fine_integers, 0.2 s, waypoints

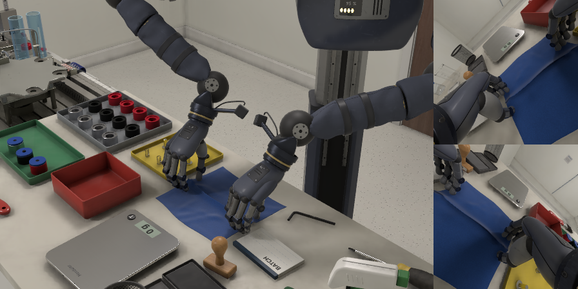R 330 -381 16, 3 3 -100, 79 -62 0, 35, tips 15 22 124, 21 72 126, 4 71 125, -13 73 121, -27 74 109. L 464 -250 16, -3 -3 -100, -59 81 0, 35, tips 15 -22 125, 21 -72 126, 4 -72 126, -13 -73 122, -28 -75 109. Camera 1474 -232 788, -86 -7 -51, -7 100 -1
33009,-38111,1559,-28067,-13685,-631,3454,1460,2193,12421,2140,7161,12573,446,7132,12542,-1261,7263,12144,-2739,7413,10937,46395,-24991,1618,9612,-29489,267,3505,1510,-2199,12466,2111,-7186,12561,390,-7222,12550,-1262,-7289,12194,-2765,-7468,10949

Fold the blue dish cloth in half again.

32873,-37992,1142,-28074,-13673,-589,3517,1476,2203,12424,2137,7169,12571,450,7175,12566,-1258,7294,12140,-2734,7433,10937,46338,-24943,1301,9620,-29494,304,3539,1524,-2169,12468,2108,-7193,12559,393,-7255,12548,-1259,-7297,12190,-2758,-7488,10949
